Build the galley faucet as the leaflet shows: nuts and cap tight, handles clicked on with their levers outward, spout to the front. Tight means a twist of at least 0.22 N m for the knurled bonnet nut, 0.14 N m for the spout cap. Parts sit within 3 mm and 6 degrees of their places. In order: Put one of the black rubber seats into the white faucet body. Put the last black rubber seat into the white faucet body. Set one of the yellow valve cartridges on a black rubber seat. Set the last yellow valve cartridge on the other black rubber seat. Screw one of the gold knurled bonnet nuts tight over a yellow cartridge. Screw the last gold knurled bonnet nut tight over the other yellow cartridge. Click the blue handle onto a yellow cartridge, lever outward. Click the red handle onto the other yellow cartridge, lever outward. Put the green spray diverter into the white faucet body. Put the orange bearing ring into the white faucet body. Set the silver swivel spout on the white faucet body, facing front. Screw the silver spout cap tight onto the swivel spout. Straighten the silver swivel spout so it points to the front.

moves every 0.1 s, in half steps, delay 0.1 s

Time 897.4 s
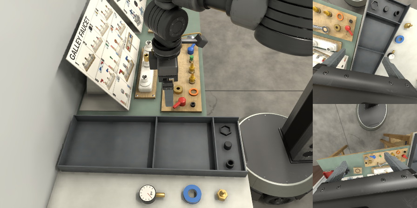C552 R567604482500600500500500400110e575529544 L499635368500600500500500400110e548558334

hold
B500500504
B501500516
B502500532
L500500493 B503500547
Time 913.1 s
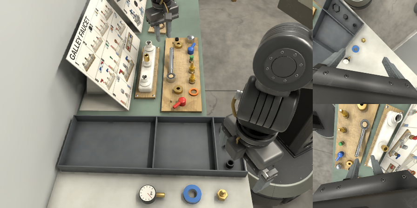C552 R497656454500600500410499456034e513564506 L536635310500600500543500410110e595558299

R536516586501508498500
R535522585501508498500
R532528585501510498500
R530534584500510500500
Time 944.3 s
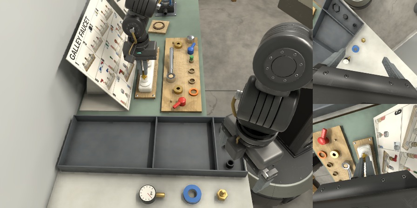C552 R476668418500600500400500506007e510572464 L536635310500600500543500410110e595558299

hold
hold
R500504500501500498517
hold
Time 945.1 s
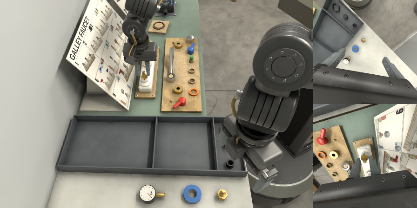C552 R476669418500600500400500506024e510573463 L536635310500600500543500410110e595558299

hold
hold
hold
R500484500500500500504
R503468500499498502507
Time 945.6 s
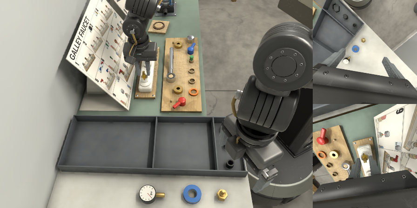C552 R476669418500600500400500506024e510573463 L536635310500600500543500410110e595558299

R513450499499494502500
R527444497500488500509
R548458493501478498500
R567484490501468498506
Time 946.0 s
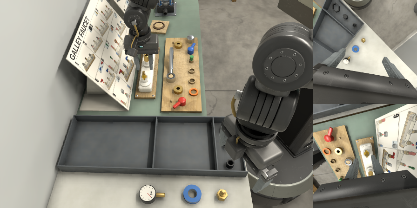C552 R479660418500600499400500502037e511566466 L536635310500600500543500410110e595558299

R575508486500464500500
R575524483500462500505
R571540485500462500500
R564548487501464498504
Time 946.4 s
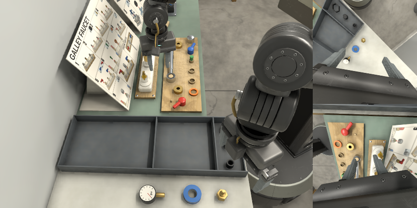C552 R493660415499600500403499477048e511563468 L536635310500600500543500410110e595558299

R554556490500464497500
R546564491498464499500
R532564494500464500500
R521558498500464500500
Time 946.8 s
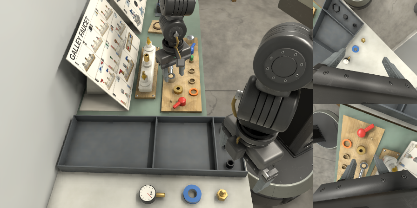C552 R505672413500600500412500453052e511569465 L536635310500600500543500410110e595558299

R511546498500464500500
R503532500500466500500
R501516498500478500500
hold
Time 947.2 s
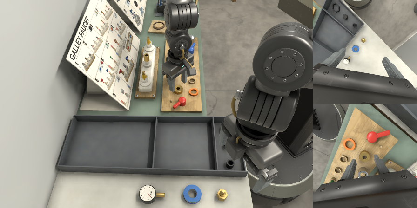C552 R508682412500600500427500432052e510575461 L536635310500600500543500410110e595558299

R502500501
hold
R500500500
R500502500
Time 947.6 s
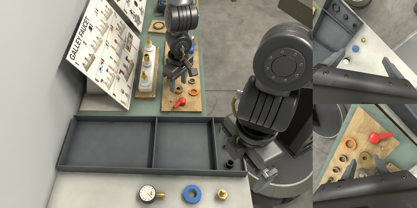C552 R508682412500600500429500429052e510575461 L536635310500600500543500410110e595558299

R501508498
R502516501
R502522501
R500520500
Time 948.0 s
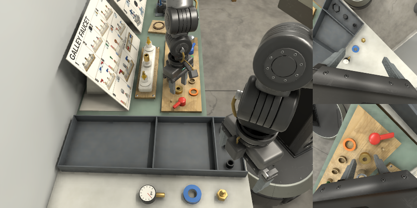C552 R508685412500600500429500429052e510576461 L536635310500600500543500410110e595558299

R500516500
R500510500
hold
hold
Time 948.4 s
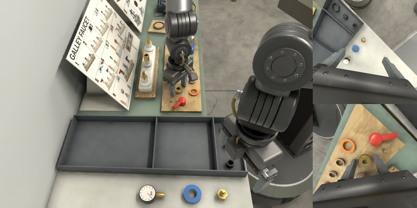C552 R508688412500600500429500429052e510579460 L536635310500600500543500410110e595558299

hold
R502500501500500500493
hold
R500500500
hold
R500500500500500500493
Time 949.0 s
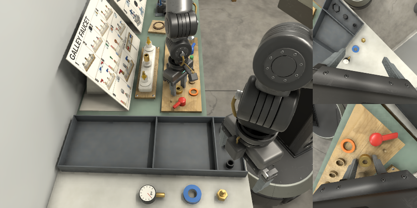C552 R508688412500600500429500429045e510579460 L536635310500600500543500410110e595558299

hold
R500500500500500500493
hold
R500498500500500500493
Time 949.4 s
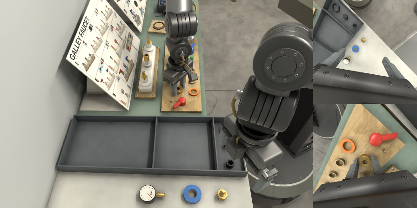C552 R508688412500600500429500429035e510579460 L536635310500600500543500410110e595558299

hold
hold
R502500501
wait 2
R500500500
R500498500
R500486500
R499470502
R493450502
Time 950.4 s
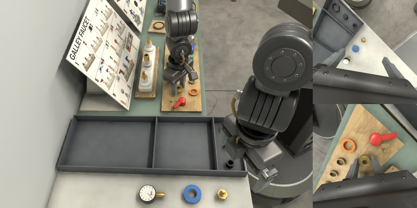C552 R508686412500600500429500429035e510579460 L536635310500600500543500410110e595558299

R488436503
R480428503
R472428504
R462432507
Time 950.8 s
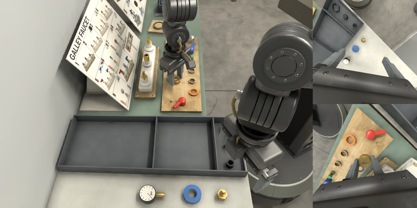C552 R505673413500600500429500429035e511570463 L536635310500600500543500410110e595558299

R453438510
R443448513
R435458514
R428472514e498504506
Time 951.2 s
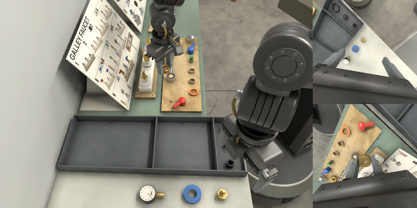C552 R494661415500600500429500429035e512562467 L536635310500600500543500410110e595558299

R427486511
R435506512
R447518511
R465524507
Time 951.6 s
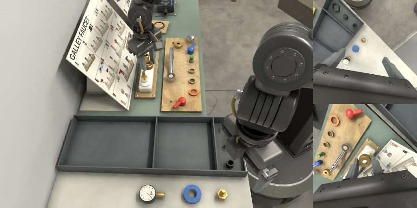C552 R480659418501600500429500429035e512563466 L536635310500600500543500410110e595558299

R482522501
R493516500
hold
hold
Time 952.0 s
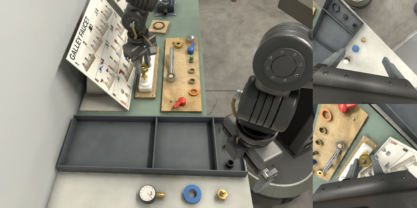C552 R476663418500600500429500429035e511567464 L536635310500600500543500410110e595558299

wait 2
R500502500
R498506499
R498510499
R500512500
